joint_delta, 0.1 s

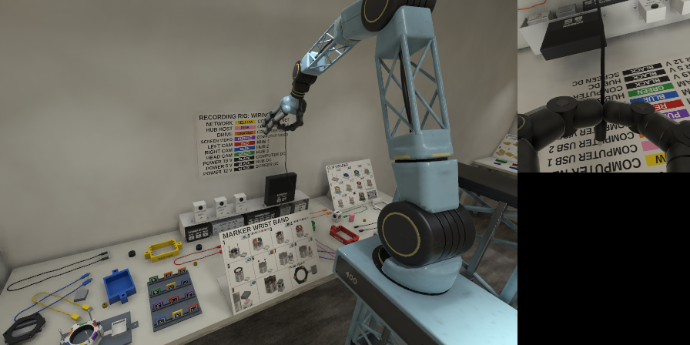R joints 97 21 -4 94 9 43 -92, -47 -752 1371, 2 -39 -92, 97 -22 11, 0, tips 0 -12 158, 30 95 176, 0 8 160, -30 95 177. Torso joints 691. Base. Camera 591 241 1636, -42 -82 -39, -90 44 5

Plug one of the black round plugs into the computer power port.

R499488485442529564427500t500509494i500500500m500485490r500501500 B500500500
